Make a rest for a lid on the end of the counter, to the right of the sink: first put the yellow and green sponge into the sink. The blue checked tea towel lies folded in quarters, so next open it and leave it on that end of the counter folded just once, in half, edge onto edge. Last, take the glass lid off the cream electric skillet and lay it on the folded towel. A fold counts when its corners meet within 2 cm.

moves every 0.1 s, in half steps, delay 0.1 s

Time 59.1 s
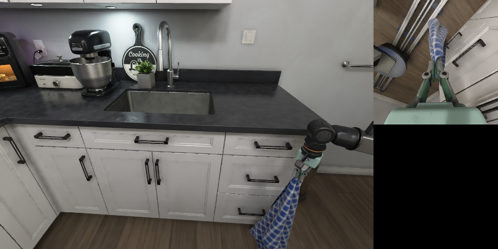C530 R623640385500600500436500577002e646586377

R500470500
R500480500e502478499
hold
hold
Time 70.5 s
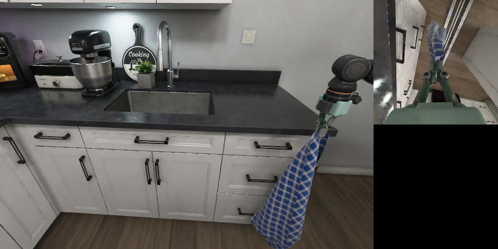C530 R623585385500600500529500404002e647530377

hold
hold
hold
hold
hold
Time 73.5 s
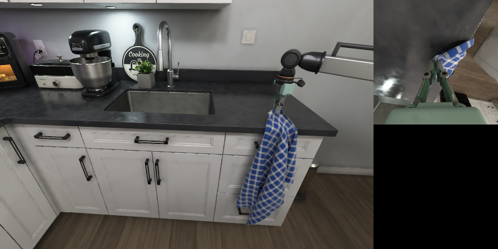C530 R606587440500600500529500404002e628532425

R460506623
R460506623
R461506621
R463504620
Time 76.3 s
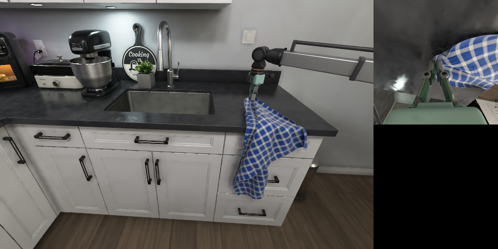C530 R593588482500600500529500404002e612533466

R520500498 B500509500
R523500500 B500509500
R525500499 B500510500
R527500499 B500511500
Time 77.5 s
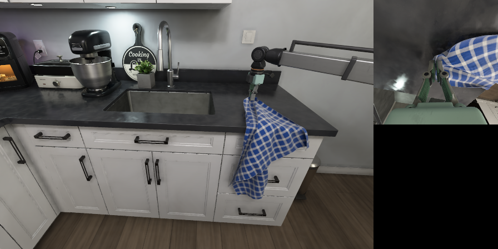C530 R593588482500600500529500404002e611533465

R539500497 B500516500
R541500497 B500516500
R541500499 B501517500
R543500498 B501517500
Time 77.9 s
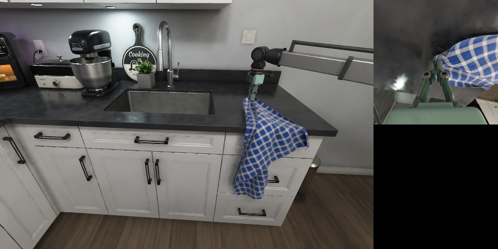C530 R592588482500600500529500404002e611533465

R544500500 B500517500
R545500498 B499517500
R545500498 B500518500
R545500498 B500518500
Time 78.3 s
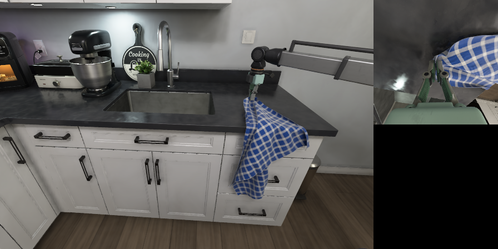C530 R593588482500600500529500404002e611533465

R545500498 B500519500
R546498495 B500519500
R548500499 B500519500
R546502500 B500518500
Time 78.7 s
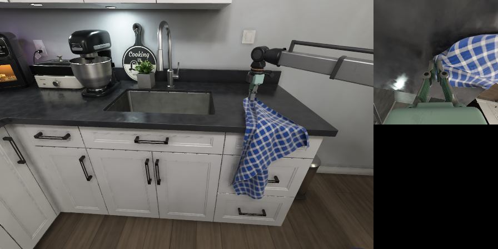C530 R592588482500600500529500404002e610533464

R547500497 B501518500
R547500497 B500518500
R547500497 B500519500
R546498495 B500519500
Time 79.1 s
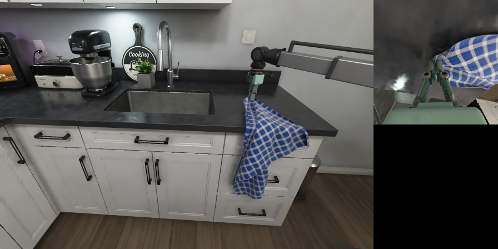C530 R592589482500600500529500404002e610533464

R548502499 B500519500
R547500497 B500518500
R547500497 B500518500
R546500500 B500518500
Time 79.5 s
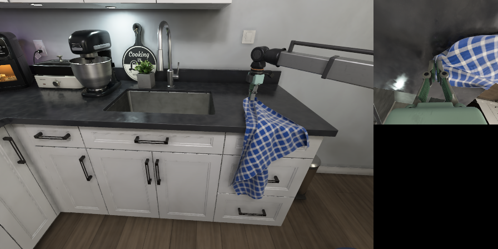C530 R592588482500600500529500404002e609533463

R545500498 B500518500
R543500498 B500518500
R543500498 B500518500
R543500498 B500517500
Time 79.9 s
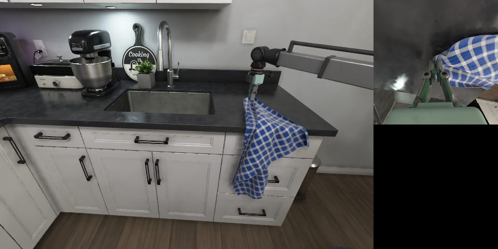C530 R592588482500600500529500404002e609533463

R543500498 B500516500
R543500498 B500516500
R541500497 B500516500
R539500497 B500516500
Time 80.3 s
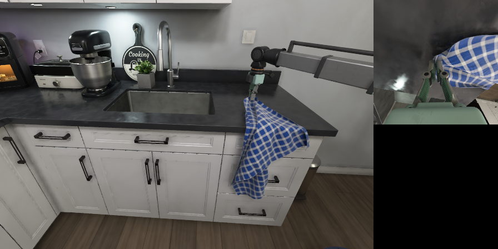C530 R593588482500600500529500404002e608533463

R539500497 B500515500
R537500498 B500515500
R535500498 B500514500
R533500499 B501514500
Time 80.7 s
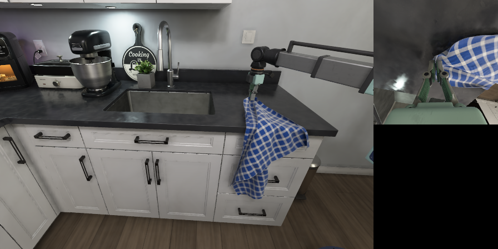C530 R592588482500600500529500404002e608533462

R533500499 B501513500
R531500500 B500512500
R531500498 B499511500
R531498498 B500511500
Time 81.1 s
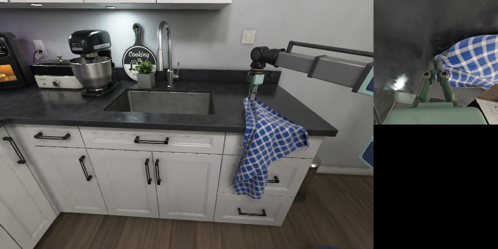C530 R592588482500600500529500404002e607533462

R527500499 B500511500
R525500499 B500510500
R522500498 B500509500
R523500500 B500508500
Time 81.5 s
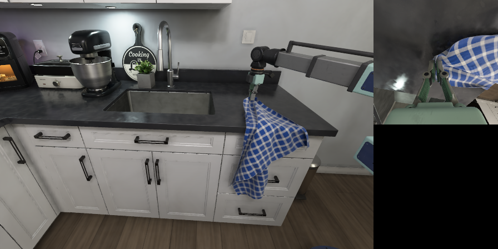C530 R592588482500600500529500404002e607533462

R521500500 B500508500
R518500499 B500507500
R516500500 B500506500
R514500498 B500505500
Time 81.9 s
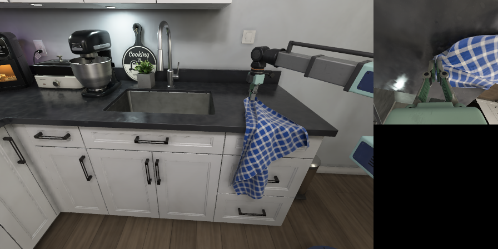C530 R593589482500600500529500404002e607533461

R512500499 B500505500
R510500499 B500504500
R508500500 B500503500
R506500500 B500502500
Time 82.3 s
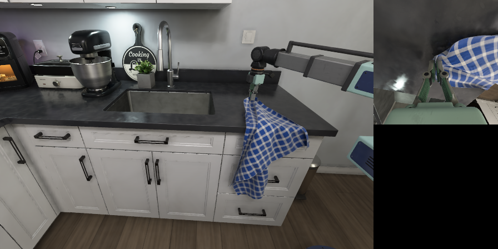C530 R593588482500600500529500404002e607533461

R504500501
hold
hold
hold
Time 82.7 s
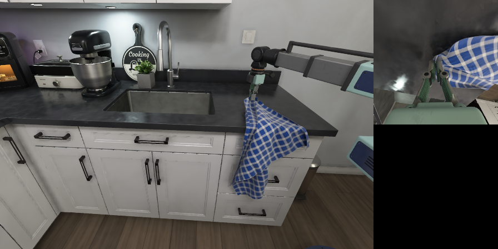C530 R593588482500600500529500404002e607533461

R500500500
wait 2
R495500518
R488502539
R478506571
R472508593
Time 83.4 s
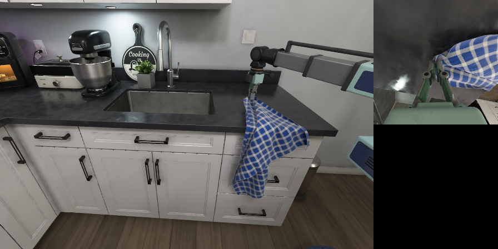C530 R592589485500600500529500404002e607533463

R468508607
R466508614
R464508616
R464508616
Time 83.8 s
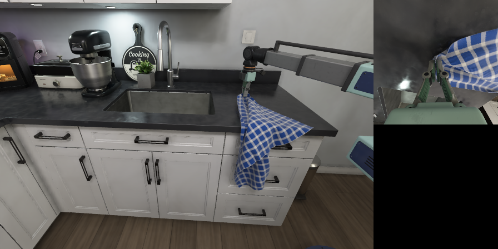C530 R587590502500600500529500404002e601534479

R464508616502500501500
R466508616507500502500
R464508616511500503500
R464506616514500504500
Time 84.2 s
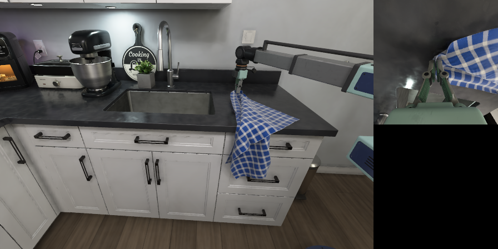C530 R582591521499600501529502404002e595535497

R462506617516500504500
R465506618516500506500
R465508618518500505500
R465508618518500505500
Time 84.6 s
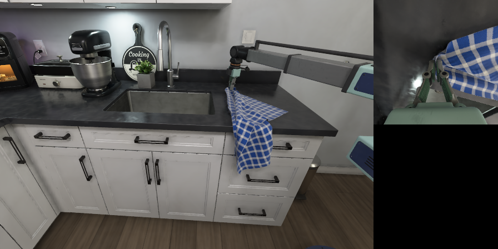C530 R576592540497600509529510405002e590537511

R464508616518500505500
R462506617516500506500
R464506616516500506500
R465506612516500504500
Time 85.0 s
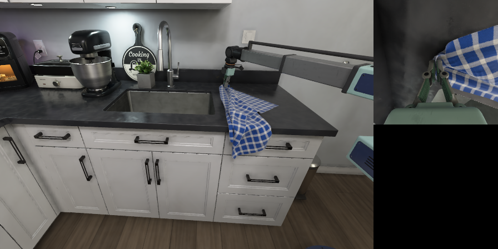C530 R570593559494598519528519406002e586538524

R469506596516500504500
R476504575
R484502548509500502500
hold
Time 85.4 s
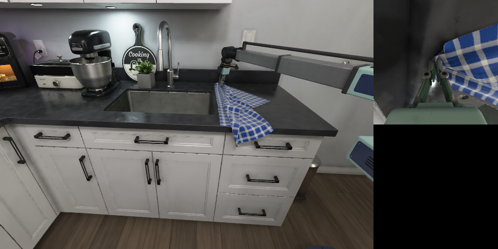C530 R565594574492596526528527408002e582540536

R498500507502500501500
hold
hold
hold
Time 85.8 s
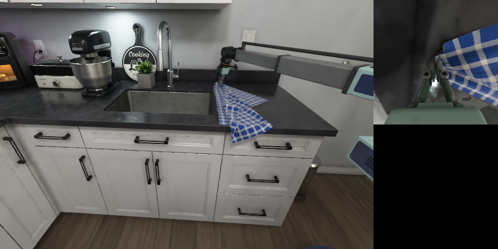C530 R565594576492596527528528408002e581540538

hold
hold
hold
hold
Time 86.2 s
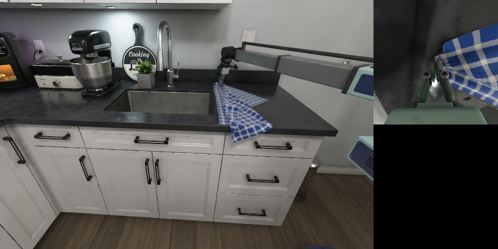C530 R565594576492596527528528408002e581540538

hold
hold
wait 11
R500500500500500500512
hold
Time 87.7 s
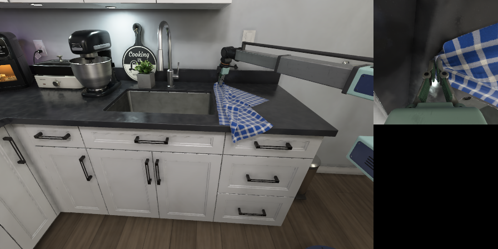C530 R565594576492596527528528408002e581540538

hold
hold
R500500500500500500515
R500498500
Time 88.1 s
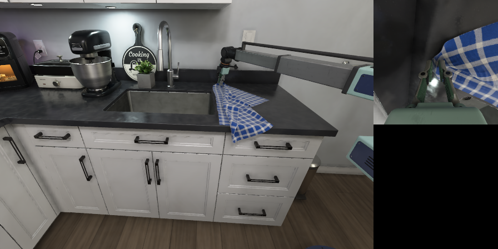C530 R565594576492596527528528408014e581540538

R500496500500500500520
hold
R500494500
R501484496
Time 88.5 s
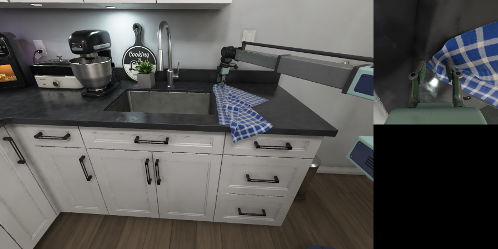C530 R565594576492596527528528408046e581540538

R502470491
R509448479499498498500
R517428464498496499500
R532428445497486497500
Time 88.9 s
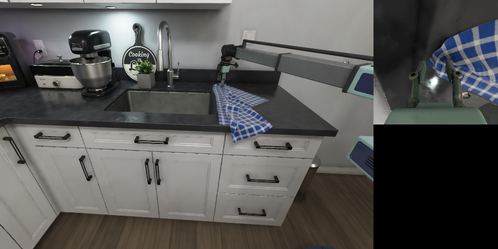C530 R565590574492596527528528408046e582536537

R546446429495474495500
R558470417494462493500
R566492411492456492500
R571500405491454490500
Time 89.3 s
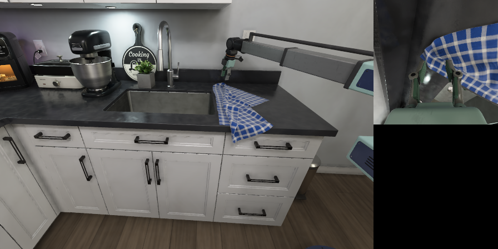C530 R571580564491597524539525411046e588527529

R574502402491454490500
R574504402491454490500
R574504402491454490500
R572504403491454490500
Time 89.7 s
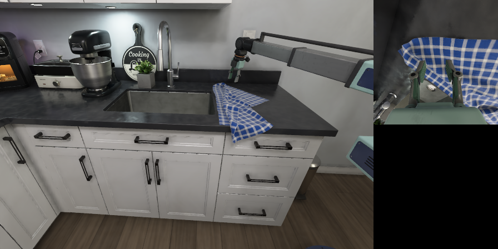C530 R583580549491598517562519424046e599527517

R574504402491454490500
R574504402491454490500
R574506402491454490500
R574506402491454490500
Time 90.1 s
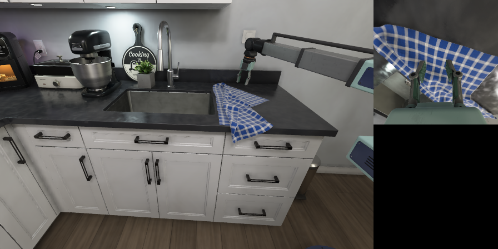C530 R595581533493599510580512442046e610527505

R574506402491452490500
R573504405492454492500
R570504408492456492500
R561504421493462491500
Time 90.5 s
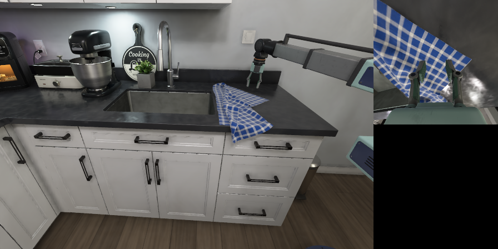C530 R607582517496600504593505464046e619528492

R549502436494470493500
R532502458496480495500
hold
hold
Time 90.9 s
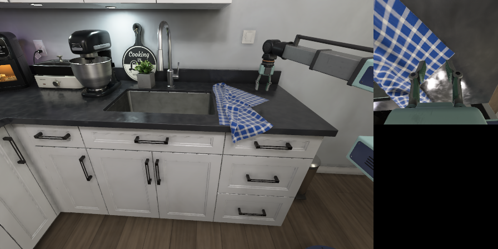C530 R615582505499600501598501482046e626528482

hold
hold
R502514501
R505528503
